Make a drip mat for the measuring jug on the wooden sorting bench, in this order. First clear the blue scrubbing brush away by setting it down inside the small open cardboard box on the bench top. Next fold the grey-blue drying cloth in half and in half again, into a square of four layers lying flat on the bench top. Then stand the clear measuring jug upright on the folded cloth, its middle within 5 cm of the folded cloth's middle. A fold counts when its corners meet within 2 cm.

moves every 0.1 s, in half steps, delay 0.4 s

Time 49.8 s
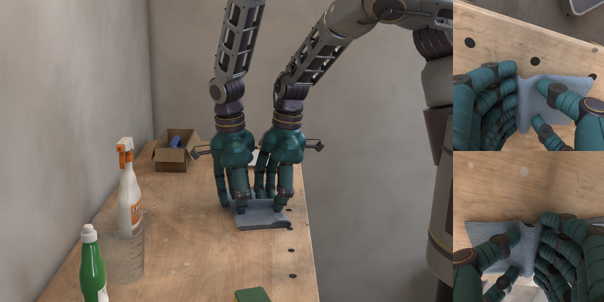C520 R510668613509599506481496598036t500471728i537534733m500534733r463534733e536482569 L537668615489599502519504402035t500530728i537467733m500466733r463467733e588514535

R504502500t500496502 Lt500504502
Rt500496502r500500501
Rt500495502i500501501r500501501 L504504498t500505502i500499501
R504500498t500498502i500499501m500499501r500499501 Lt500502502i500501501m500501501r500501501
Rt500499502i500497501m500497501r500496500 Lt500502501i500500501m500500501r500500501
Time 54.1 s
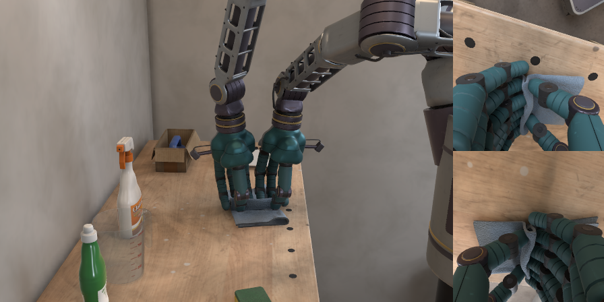C520 R510668613509599506481495598007t500487728i537513732m500521734r463514733e536481568 L537668615489599502518504402006t500513729i537489732m500479734r463485733e583531520

R507420460500508498500t500509497i500499500r500497499 L509420450500510498500
R507426454500510498500 L509426442498510496500r500504499
R507434448500514498500i500499500 L509436434498512496500i500501500m500512497e511466436
R509442440500514498500i500498500m500489497r500497499 L511444428498514498500t500490496e513472430
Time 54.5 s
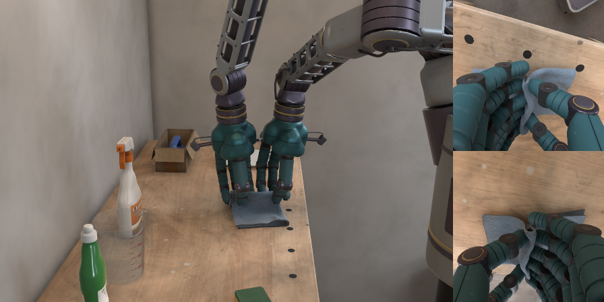C520 R511657608509599506485496599006t500487729i537512732m500521734r463513732e544471562 L538657609488599503515505401006t500514729i537489732m500479735r463487733e584522510

R511450434502514498500t500509496 L511452420498514498500e515478426
R511454430502516498500 L511456416498514498500t500489496i500501500m500512496r500504499e517480428
R513464438500516498500t500510496m500488496r500497499 L513464422498514496500e519484432
R513478452500514498500 L513478438498514496500i500501500e515494446
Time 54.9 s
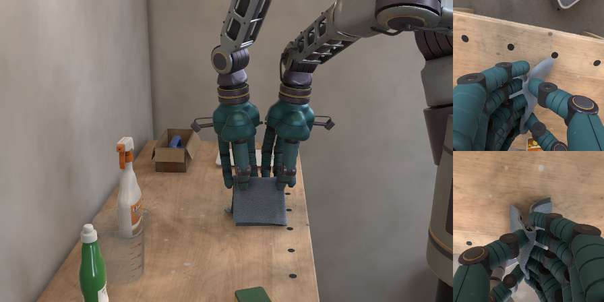C520 R512643598509599505494496600006t500487729i537511732m500521735r463512732e554462553 L540643597488599505506505400006t500513730i537490732m500479735r463487733e587512494

R512498480500512498500 L512500470496510498500t500489495m500513495r500505498e504506478
R508524518 L510526512i500501500m500513496
R507540550496502500500 L509542548494500498500
R505540564492500500500r500497499 L509542564492500500500
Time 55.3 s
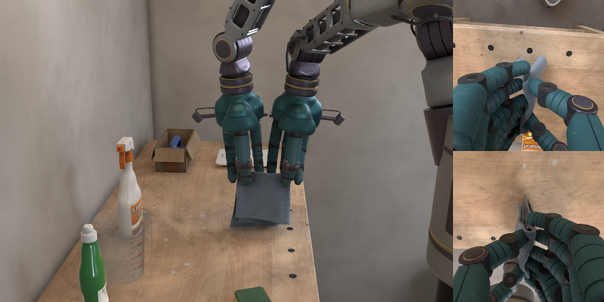C520 R515635584510599504504495600006t500487729i537510732m500521735r463512732e563458543 L542635580489599506495506400005t500513730i537491732m500479736r463488733e592507478

R505530568490502502500 L509534568490500502500i500501500
R509524568490502502500i500499499 L513530570490500502500e481524590
R511524568490502504500 L513528568490500502500e484530594
R509526568490502504500 L513528568490498502500t500488495e488532596
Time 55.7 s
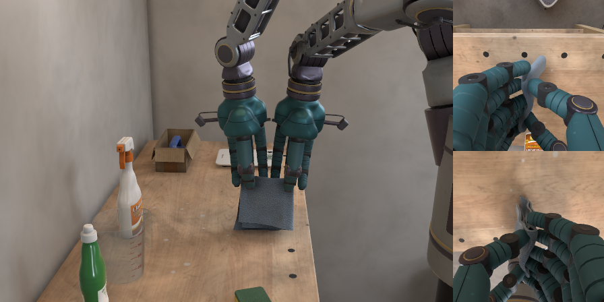C520 R516641588511599503508496600006t500487729i537510732m500521735r463511732e556462549 L543641583490599505491504400005t500513730i537492732m500479736r463488733e588511486

R507526568488502502500 L511530570490498504500
R507526570488500502500 L511532572490500504500
R507526570486502502500 L511530570488500504500m500514496
R507528568484502504500 L511532570486500504500
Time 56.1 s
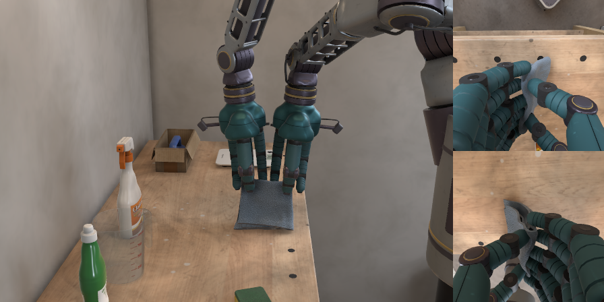C520 R517648602510599496508503600006t500487729i537509731m500521735r463511732e548465568 L544648597490599497491496400005t500513730i537493732m500479736r463488733e585516506

R507528570482502504500 L511532570482498504500
R509528570480502504500e474552596 L513534570480498504500
R507526566482502504500e477556590 L511530568482500506500
R507522560484502504500e481554578 L511526562486500506500m500514495
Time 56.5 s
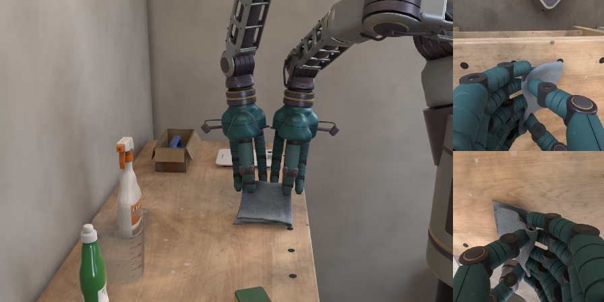C520 R519655617510599487509512599006t500487730i537509731m500521735r463511732e541471588 L545654611489599488492488401005t500513730i537493732m500479736r463488733e586522528

R507516548488502502500e487544560 L511520550490500506500
R505510536494502502500e489538540 L511512536494500504500r500505499
R504504522498502502500 L508506522
L506502510500500504500
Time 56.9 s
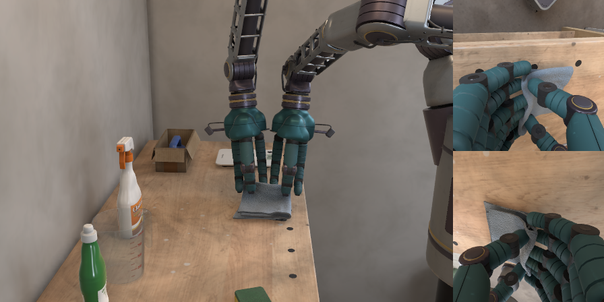C520 R520661630509596474509526596006t500487730i537509731m500521735r463511732e537481606 L546661625489596475492474404005t500513731i537493732m500479736r463489733e591531554

R502496502 L506500502i500501500
Lt500487494
hold
R500496502t500508496i500502501m500490497r500499500 L506498502t500490495i500498500m500512496r500502499e502516506
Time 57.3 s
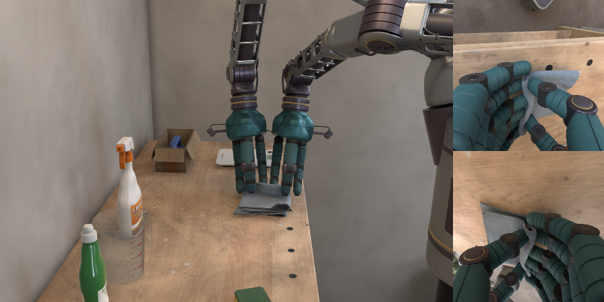C520 R520664637508595468510531595006t500487730i537509731m500521735r463511732e537485612 L547664632488595471493470405005t500513731i537493732m500480736r463489733e595535562

R502494508t500495499i500512502m500500498r500510501 L506496508t500503498i500487502m500501497r500492500e502528510
R502494512t500480501i500524503m500512499r500522502 L506496514t500520501i500478503m500488499r500479501e506528512
R502494516t500474502i500524503m500517500r500523502 L506496516t500526502i500472503m500483499r500479501e508528520
R502496518t500474502i500519501m500517500r500519501 L508498518t500527502m500482500r500479501e508530520
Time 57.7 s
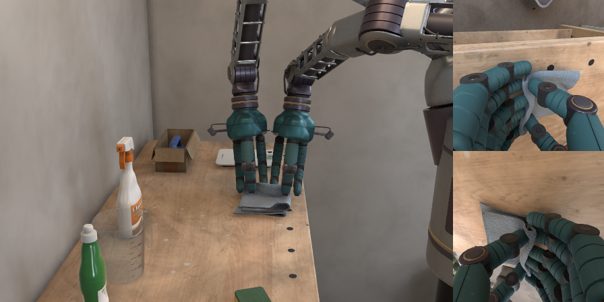C520 R521664637507595469510530595006t500487730i537509731m500521735r463511732e537485612 L547664632487595471493470405005t500513731i537493732m500480736r463489733e595535562

R500492520t500486501m500509500 L508494518t500515501m500490500r500489501e510524522
R500494516t500495500i500504500m500503500e494514506 L508494516t500505500m500497500e510522520
R500494510e494512506 L508496512r500499500
R500492504502500500500t500495500i500506500m500505500r500506500 L508494504t500503500i500495500m500497500r500495500
